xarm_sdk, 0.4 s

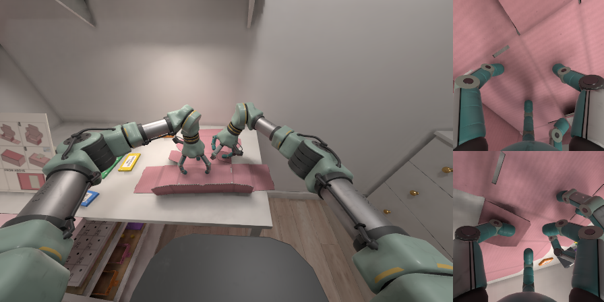R 618 73 37, -4 48 -87, -6 87 48, 49, tips 0 -32 133, 29 16 133, -29 16 133. L 560 156 17, -1 0 -100, 100 7 -1, 90, tips 0 53 147, 46 -27 146, -46 -26 146. Base. Camera 108 4 518, 75 3 -66, 5 -100 0
right.set_servo_cartesian([618.2, 73.2, 36.9, 151.0, -0.1, -175.7])
right.set_gripper_position(294)
right.move_thumb(0.0, -31.8, 132.5)
right.move_index(28.6, 16.2, 133.2)
right.move_middle(-28.7, 16.4, 133.5)
left.set_servo_cartesian([560.1, 156.3, 17.2, -179.5, 0.0, 94.0])
left.set_gripper_position(538)
left.move_thumb(0.0, 52.8, 146.7)
left.move_index(46.1, -26.9, 146.5)
left.move_middle(-45.8, -26.4, 146.4)
base.move(0.0, 0.0, 0.0)

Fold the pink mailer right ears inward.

right.set_servo_cartesian([619.4, 79.3, 26.1, 150.2, -0.1, -175.4])
right.set_gripper_position(293)
right.move_thumb(0.0, -31.5, 133.7)
right.move_index(28.6, 16.0, 133.3)
right.move_middle(-28.1, 16.2, 132.9)
left.set_servo_cartesian([559.2, 155.9, 5.6, -179.8, 0.1, 94.3])
left.set_gripper_position(540)
left.move_thumb(0.0, 53.7, 146.7)
left.move_index(40.4, -25.4, 147.5)
left.move_middle(-51.6, -27.4, 147.3)
